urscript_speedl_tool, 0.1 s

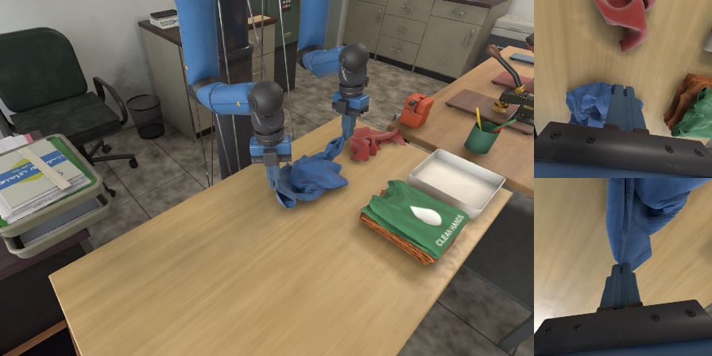R 21 528 581, 10 99 -9, 99 -10 -3, 3. L 253 522 802, 9 99 -10, 66 -13 -74, 3. Base. Camera 650, 0 66 75, 100 0 0

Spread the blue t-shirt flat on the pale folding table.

speedl(in_tool([-0.061, -0.032, -0.078, -0.23, -0.15, 0.55]), a=5) # right
rq_move(245) # right
speedl(in_tool([-0.002, 0.027, -0.072, -0.26, 0.03, 0.00]), a=5) # left
rq_move(255) # left
set_base([0.000, 0.000, 0.00])
